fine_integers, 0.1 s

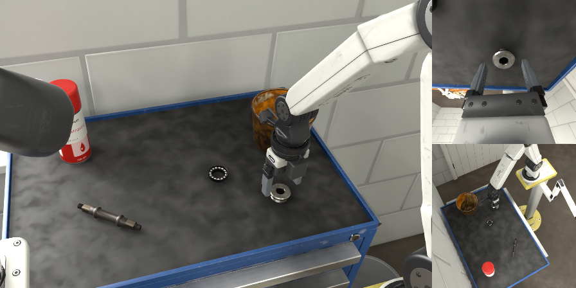R 440 67 38, 0 0 -100, 19 -98 0, 61. Camera -85 383 679, 70 -24 -67, -29 -96 3
43979,6673,3767,31247,3050,-66,6134

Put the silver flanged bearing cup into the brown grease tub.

43975,6641,2539,31255,3048,-39,6134
